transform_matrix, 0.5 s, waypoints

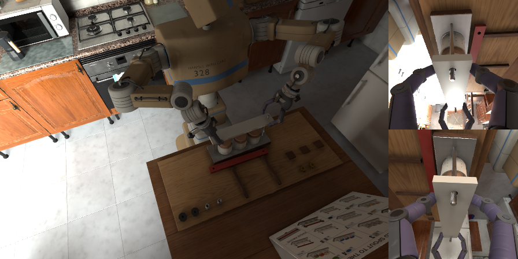R 400 -109 175, 0 42 -91, -100 0 0, 47, tips 0 -32 145, 0 32 146. L 401 127 175, 0 -42 -91, 100 0 0, 47, tips 0 31 145, 0 -33 146. Base. Camera 860 -330 963, -55 14 -82, 35 94 -7
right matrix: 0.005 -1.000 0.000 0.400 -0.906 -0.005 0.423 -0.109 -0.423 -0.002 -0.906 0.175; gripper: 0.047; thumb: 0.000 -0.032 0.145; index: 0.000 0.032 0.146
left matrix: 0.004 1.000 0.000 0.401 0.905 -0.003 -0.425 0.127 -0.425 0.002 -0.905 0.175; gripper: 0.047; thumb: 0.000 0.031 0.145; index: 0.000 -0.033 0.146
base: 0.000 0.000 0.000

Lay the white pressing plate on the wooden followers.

right matrix: 0.007 -1.000 -0.001 0.400 -0.906 -0.006 0.422 -0.109 -0.422 -0.002 -0.906 0.168; gripper: 0.032; thumb: 0.000 -0.005 0.136; index: 0.000 -0.007 0.131
left matrix: 0.001 1.000 0.001 0.401 0.906 -0.001 -0.424 0.128 -0.424 0.002 -0.906 0.168; gripper: 0.033; thumb: 0.000 0.005 0.137; index: 0.000 0.006 0.131
